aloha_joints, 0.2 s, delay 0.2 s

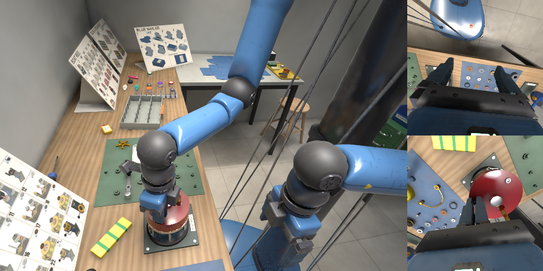R joints -42 12 83 0 -96 -112, 404 72 132, 0 0 -100, -45 -89 0, 9. L joints -10 -47 141 0 -94 10, 159 201 192, 0 0 -100, 0 100 0, 94. Torso joints 845. Base. Camera 407 399 645, -22 -76 -61, -97 21 9
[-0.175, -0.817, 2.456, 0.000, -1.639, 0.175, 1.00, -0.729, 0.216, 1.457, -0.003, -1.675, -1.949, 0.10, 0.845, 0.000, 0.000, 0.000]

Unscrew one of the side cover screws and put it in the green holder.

[-0.174, -0.818, 2.457, 0.000, -1.638, 0.174, 1.00, -0.728, 0.215, 1.459, 0.004, -1.673, -2.798, 0.00, 0.845, 0.000, 0.000, 0.000]
